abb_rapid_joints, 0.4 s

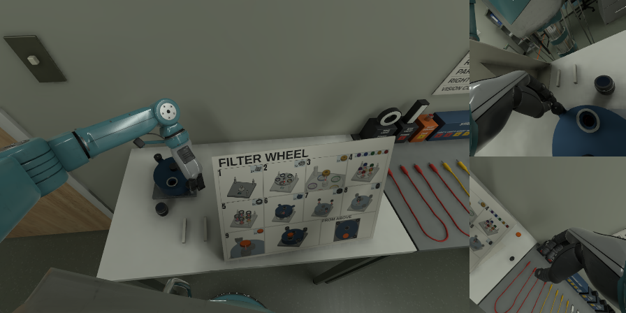R joints 40 57 5 99 71 -98 -11, 467 -439 343, 0 0 -100, 92 39 0, 34, tips 15 22 125, 24 72 125, 6 71 125. L joints 56 37 -67 75 99 -86 -99, 419 193 70, 0 0 -100, 63 78 0, 0, tips 10 -51 119, 24 -54 126, 7 -58 127. Torso joints 372. Base. Head 10 52. Camera 121 12 621, 60 11 -79, 18 -98 0
T_ROB_R: MoveAbsJ [39.5,56.6,5.2,99.4,71.1,-98.0,-11.2], vmax, fine, tool0;
T_ROB_R: g_MoveTo 34.5;
T_ROB_R: Set_thumb [15.2,22.0,124.6];
T_ROB_R: Set_index [24.2,71.7,125.5];
T_ROB_R: Set_middle [6.1,71.2,125.2];
T_ROB_L: MoveAbsJ [56.4,36.7,-66.9,75.3,98.7,-85.6,-98.9], vmax, fine, tool0;
T_ROB_L: g_MoveTo 0.0;
T_ROB_L: Set_thumb [10.2,-51.3,119.1];
T_ROB_L: Set_index [23.7,-54.1,125.7];
T_ROB_L: Set_middle [7.2,-58.3,127.1];
Set_torso [371.6];
Set_base [0.0,0.0,0.0];
Set_head [10.3,52.1];

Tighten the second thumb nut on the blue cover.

T_ROB_R: Set_thumb [15.4,22.1,124.3];
T_ROB_R: Set_index [23.8,71.6,125.2];
T_ROB_R: Set_middle [6.2,71.0,125.2];
T_ROB_L: MoveAbsJ [57.3,38.0,-66.1,77.4,99.1,-86.8,-97.1], vmax, fine, tool0;
T_ROB_L: Set_thumb [15.1,-40.3,123.5];
T_ROB_L: Set_index [23.7,-52.1,125.7];
T_ROB_L: Set_middle [6.0,-53.5,124.8];
